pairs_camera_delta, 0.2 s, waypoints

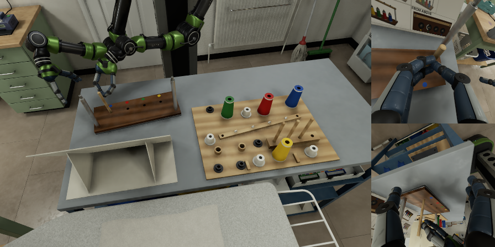R -543 -160 1045, 45 58 68, 12 -79 60, 126, tips 0 -75 146, 12 74 146, -12 74 146. L -358 -132 964, -11 99 2, -98 -11 -19, 0, tips 0 4 144, 12 -4 146, -12 -4 146. Base. Camera 813, -4 -60 -80

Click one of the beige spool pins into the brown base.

R: position x=+2 y=+0 z=-1 thumb thumb_x=+0 thumb_y=+2 thumb_z=+1 index index_x=+0 index_y=-3 index_z=+1 middle middle_x=+0 middle_y=-2 middle_z=+1 | L: position x=+3 y=-14 z=+8 thumb thumb_x=+0 thumb_y=-5 thumb_z=-2 index index_x=+0 index_y=+4 index_z=-2 middle middle_x=+0 middle_y=+4 middle_z=-1 | base forward=+0 left=+0 turn_left=+0.0
